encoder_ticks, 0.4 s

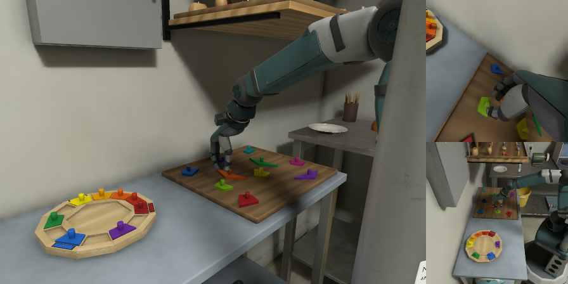R joints -20 4 111 37 1, 509 176 78, -14 -4 -99, 94 32 -14, 24, tips 15 28 124, 24 66 125, 6 66 125. Torso joints 395. Base. Camera -216 356 367, 94 -20 -28, -20 -98 1
1826,2093,3308,2464,2054,24,15,28,124,24,66,125,6,66,125,395,0,0,2048

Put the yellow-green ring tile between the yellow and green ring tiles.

1833,2132,3334,2399,2047,24,15,28,124,24,66,125,6,67,125,395,0,0,2048
